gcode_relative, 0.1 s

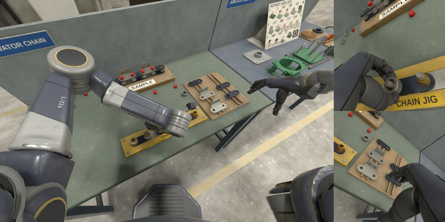R 432 -369 1042, 0 0 -100, 90 43 0, 96, tips 15 -12 123, 21 106 124, 4 106 125, -13 107 122, -28 104 102. L 394 32 898, 2 -1 -100, -73 -69 0, 25, tips 14 -24 124, 25 -64 126, 7 -65 125, -10 -43 56, -22 -42 51. Base. Head 0 54. Camera 106 -2 1434, 58 0 -81, 0 -100 0

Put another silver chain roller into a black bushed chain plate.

T2 G91 G1 X0.1 Y0.1 Z-2.9 A0.0 B0.0 C0.0 S10.7
